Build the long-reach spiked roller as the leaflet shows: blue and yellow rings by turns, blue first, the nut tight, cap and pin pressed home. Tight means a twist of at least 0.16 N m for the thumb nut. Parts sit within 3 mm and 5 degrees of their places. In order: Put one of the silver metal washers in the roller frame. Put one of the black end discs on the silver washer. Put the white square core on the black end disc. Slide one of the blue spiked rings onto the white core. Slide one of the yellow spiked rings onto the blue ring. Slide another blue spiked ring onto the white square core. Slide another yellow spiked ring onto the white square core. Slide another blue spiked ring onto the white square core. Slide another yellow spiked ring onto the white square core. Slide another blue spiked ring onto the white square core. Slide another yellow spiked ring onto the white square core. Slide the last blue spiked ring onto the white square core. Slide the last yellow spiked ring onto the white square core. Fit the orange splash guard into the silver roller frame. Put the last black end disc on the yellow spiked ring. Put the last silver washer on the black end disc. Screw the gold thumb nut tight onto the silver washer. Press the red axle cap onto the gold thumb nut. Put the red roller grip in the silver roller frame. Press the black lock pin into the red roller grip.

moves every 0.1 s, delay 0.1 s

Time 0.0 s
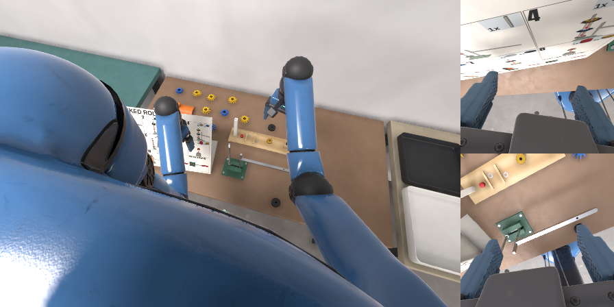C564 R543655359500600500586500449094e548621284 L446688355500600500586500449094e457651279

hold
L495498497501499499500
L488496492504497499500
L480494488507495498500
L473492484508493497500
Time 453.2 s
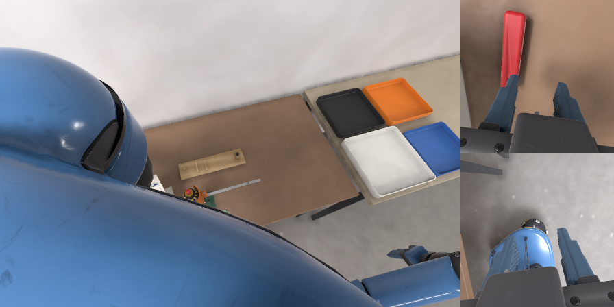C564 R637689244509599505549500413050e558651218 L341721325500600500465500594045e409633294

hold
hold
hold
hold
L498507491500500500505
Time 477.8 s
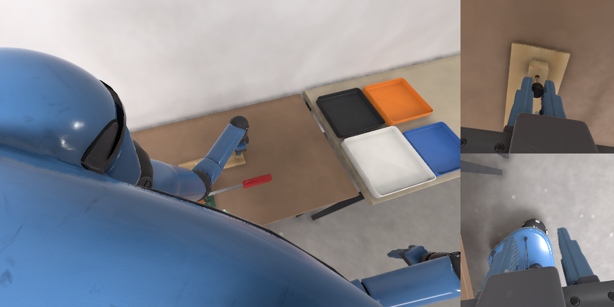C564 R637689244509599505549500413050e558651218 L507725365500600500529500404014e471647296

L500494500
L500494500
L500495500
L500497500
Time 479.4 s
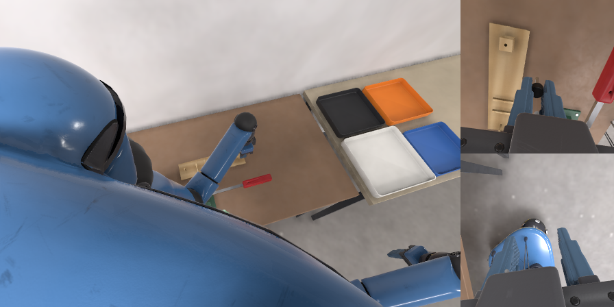C564 R637689244509599505549500413050e558651218 L512695344500600501529501404014e465651280

L509492462
L509497460
L508500462
L507502466
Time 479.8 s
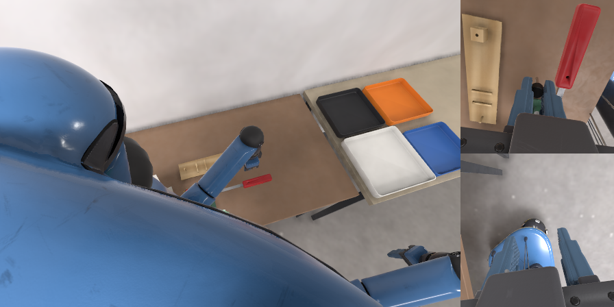C564 R637689244509599505549500413050e558651218 L516693327500600501529501404014e460652272

L506502474
L504501482
L502500491
hold
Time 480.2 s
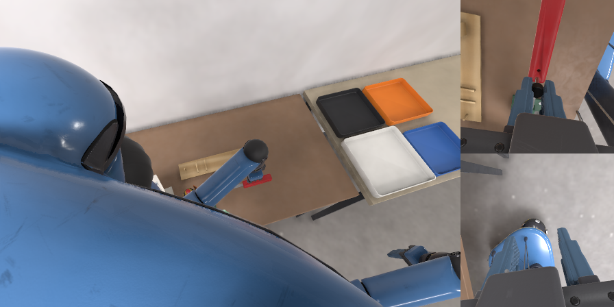C564 R637689244509599505549500413050e558651218 L518694318500600501529500404014e457652269

hold
hold
L500502500
L500504500
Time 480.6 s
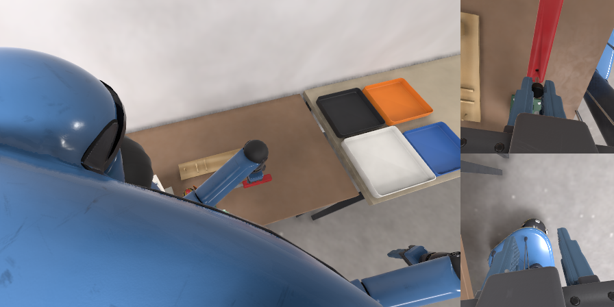C564 R637689244509599505549500413050e558651218 L518694318500600500529500404014e457652269

L500505500
L500505500
L500505500
L500505500
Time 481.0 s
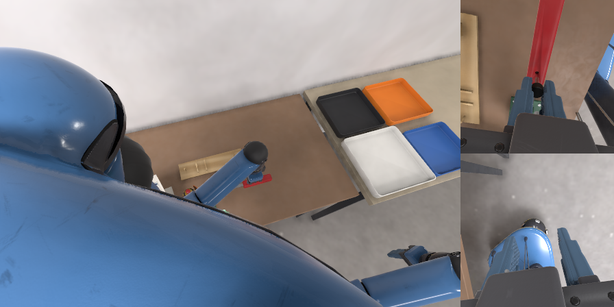C564 R637689244509599505549500413050e558651218 L518697318500600500529500404014e456652269

L500505500
L500505500
L499504500
L499502500
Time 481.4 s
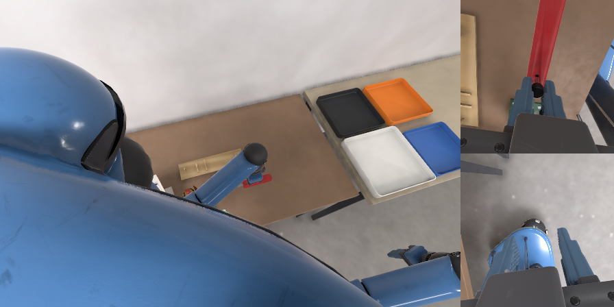C564 R637689244509599505549500413050e558651218 L518699319500600500529500404014e456652269

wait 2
L500500500
L501501500
L501502500
L500502500
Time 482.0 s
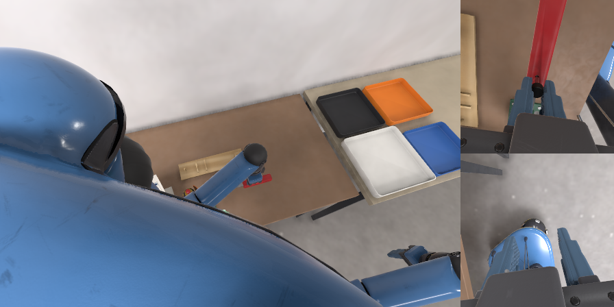C564 R637689244509599505549500413050e558651218 L518700319500600500529500404014e456652269

L500502500
L500502500
L500502500
L499502500
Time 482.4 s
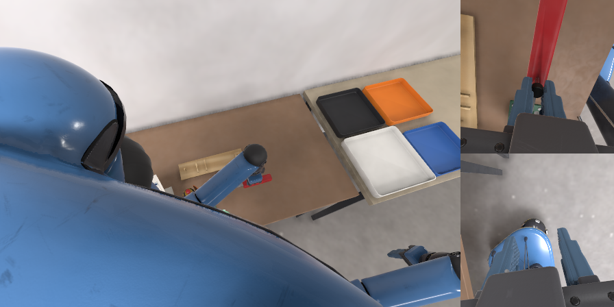C564 R637689244509599505549500413050e558651218 L518701319500600500529500404014e456652269

L499503499
L500503499
L500503500
L500503500
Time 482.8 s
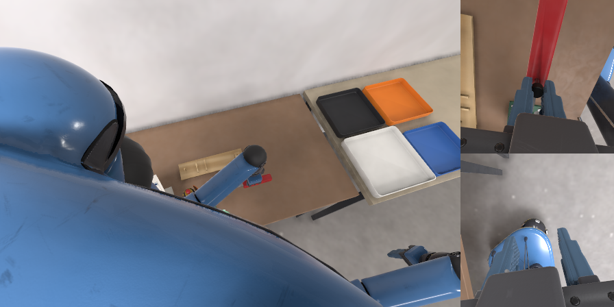C564 R637689244509599505549500413050e558651218 L518702319500600501529500404014e456652269

L500504500
L500504500
L500504500
L500504500
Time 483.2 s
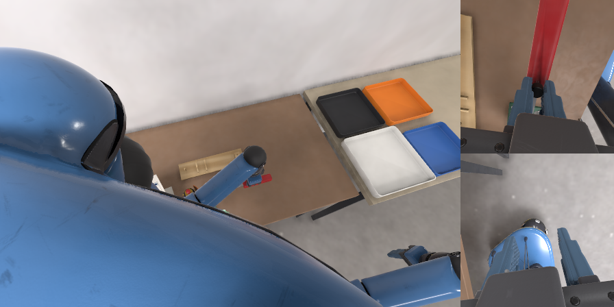C564 R637689244509599505549500413050e558651218 L518703319500600500529500404014e456652269

L500504500
L500504500
L500500500
L500499500
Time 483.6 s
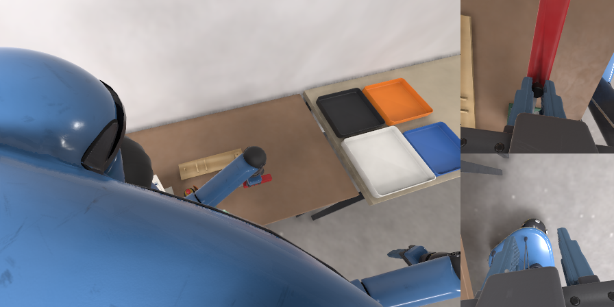C564 R637689244509599505549500413050e558651218 L518704319500600500529500404014e456652269

hold
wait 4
L500502500
L500505500
L500507500
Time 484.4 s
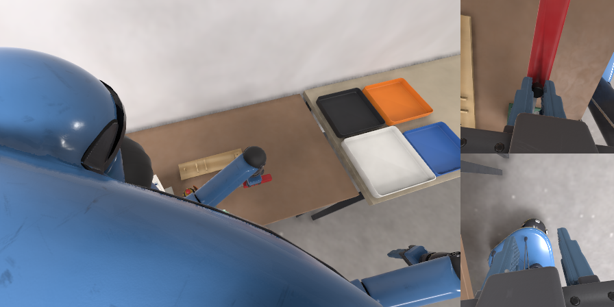C564 R637689244509599505549500413050e558651218 L518704319500600500529500404014e456652269

L500508500
L500507500
L500507500
L500507500
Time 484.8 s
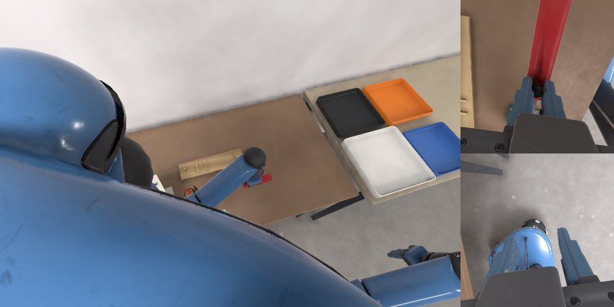C564 R637689244509599505549500413050e558651218 L518706319500600500529500404014e456652269

L500506500
L499507500
L499509500
hold
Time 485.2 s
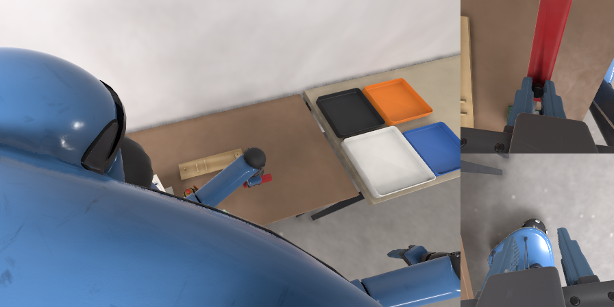C564 R637689244509599505549500413050e558651219 L518706319501600501529500404014e456652269

L499509500
L499510500
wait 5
L499510500
hold
hold
L499508499
L499506499
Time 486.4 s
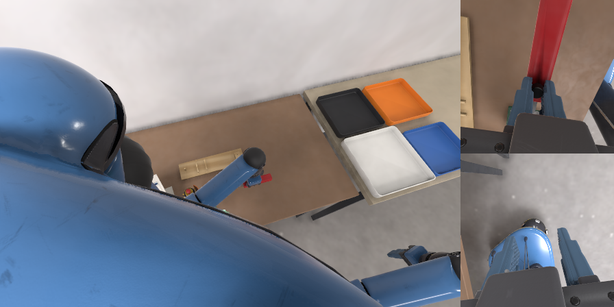C564 R637689244509599505549500413050e558651219 L518706319501600501529500404014e456652269

L499505499
L499503499
hold
L499502500
L499501500
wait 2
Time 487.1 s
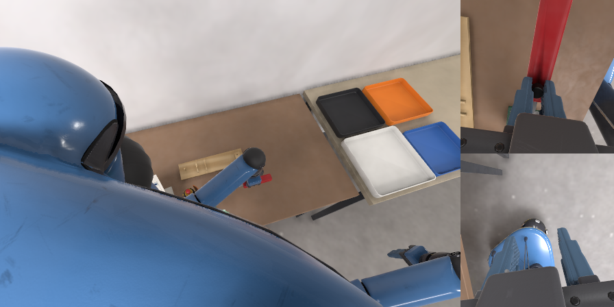C564 R637689244509599505549500413050e558651218 L518706319501600500529500404014e455652268

hold
L499500499
hold
L499499499
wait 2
L500499500500500500500
hold
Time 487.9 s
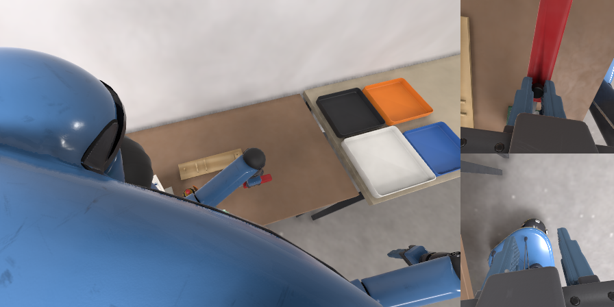C564 R637689244509599505549500413050e558651218 L518706318501600500529500404014e455652268

hold
hold
L499500499500500500531
hold
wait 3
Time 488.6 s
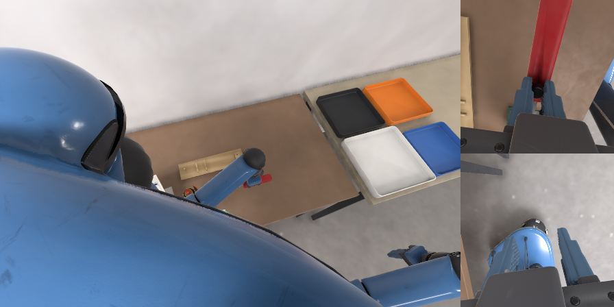C564 R637689244509599505549500413050e558651218 L518706318501600500529500404019e455652268

L500500500
hold
hold
hold
hold
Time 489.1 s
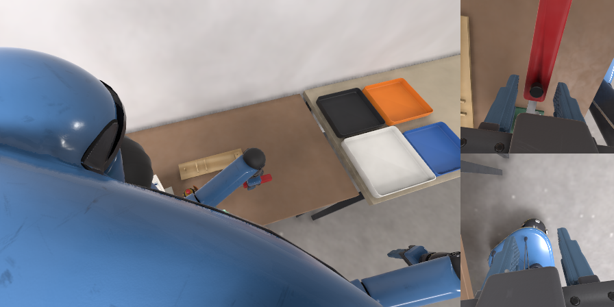C564 R637689244509599505549500413050e558651218 L518706318501600500529500404045e455652268

L500489500
L500479500500500501500
L503473498
L508470495500500500509
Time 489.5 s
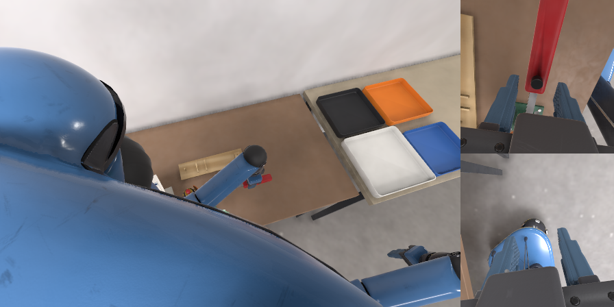C564 R637689244509599505549500413050e558651218 L518699318500600500529500404045e456652269

L514472489
L519477484499500501516
L523483480
L526489478499500500514
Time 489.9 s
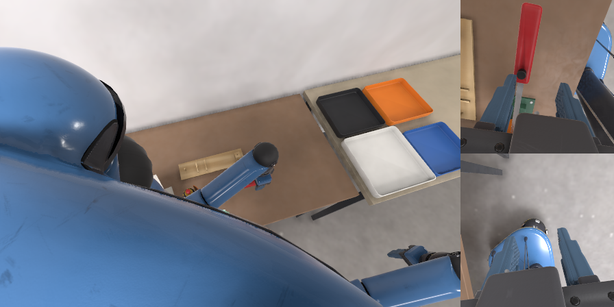C564 R637689244509599505549500413050e558651218 L526688312499600500529500404061e461652272

L528494477
L528497477500500500503
L526498479
L524500481
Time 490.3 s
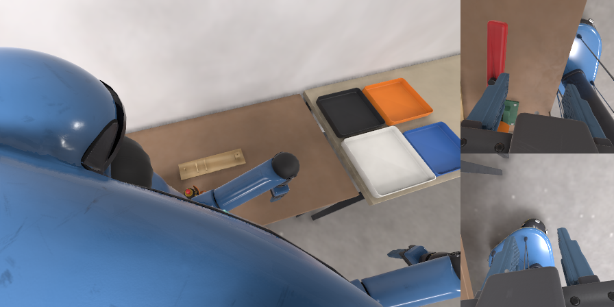C564 R637689244509599505549500413050e558651218 L539686302499600501529501404068e468651274

L518500486
L513500490
L506500494
L501500498499500500505
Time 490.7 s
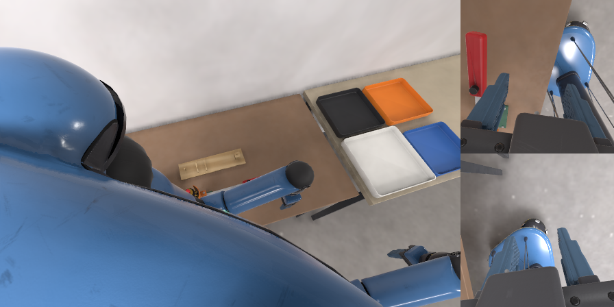C564 R637689244509599505549500413050e558651218 L545687297499600500529501404068e472651275

L500500500
hold
hold
hold
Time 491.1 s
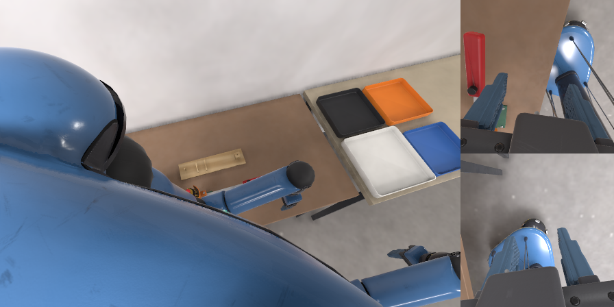C564 R637689244509599505549500413050e558651218 L545687297499600499529500404073e472651275

L500499500500500500497
hold
hold
hold
hold
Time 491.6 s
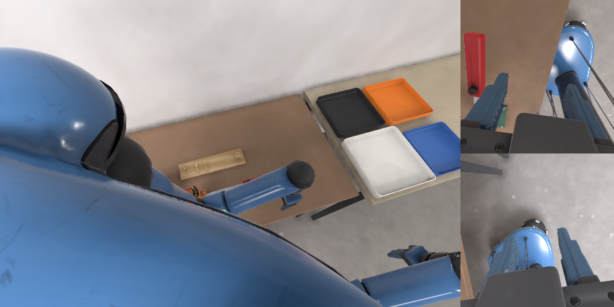C564 R637689244509599505549500413050e558651218 L545686297499600499529500404070e472651275

hold
hold
hold
hold
